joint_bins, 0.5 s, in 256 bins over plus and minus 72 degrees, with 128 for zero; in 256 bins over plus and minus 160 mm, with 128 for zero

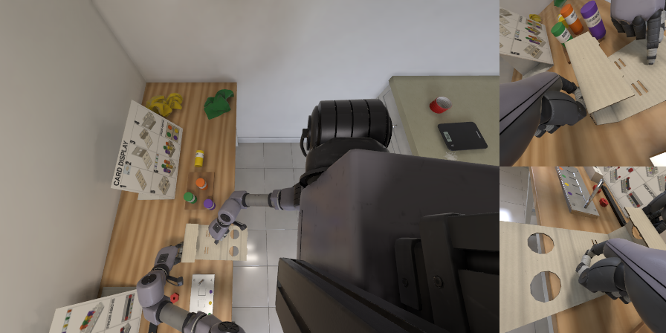R joints -13 -5 72 -152 46 106, 291 -52 889, -8 -10 -99, 57 81 -12, 0, tips 33 78 94, 26 109 121, 5 40 64, -11 38 59, -27 36 55. L joints 21 -1 43 -151 60 89, 467 84 931, -4 17 -98, -22 96 17, 0, tips 33 -78 94, 26 -107 124, 5 -40 64, -11 -37 59, -27 -36 54. Torso joints 768. Base. Camera 167 -54 1854, 5 -34 -94, -99 -14 0

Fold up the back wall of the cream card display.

128 128 128 128 128 128 0 128 128 128 128 129 128 128 128 128 128 128 128 128 128 128 125 128 134 127 130 130 0 128 128 128 128 127 127 128 128 128 128 128 128 128 128 128 128 128 128 128
